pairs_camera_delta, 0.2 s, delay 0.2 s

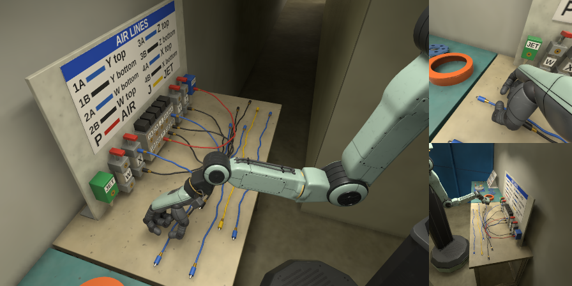R -142 268 787, -10 96 27, -95 -18 25, 9, tips 22 36 128, 23 77 131, 8 52 89, -14 48 80. Base. Camera 762, 0 -76 -66

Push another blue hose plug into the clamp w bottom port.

position x=-16 y=+41 z=-16 rotation rx=-0.4 ry=+1.6 rz=+1.3 thumb thumb_x=-1 thumb_y=-1 thumb_z=+0 index index_x=+0 index_y=+0 index_z=+0 middle middle_x=+0 middle_y=+0 middle_z=+0 ring ring_x=+0 ring_y=+0 ring_z=-1 | base forward=+0 left=+0 turn_left=+0.0
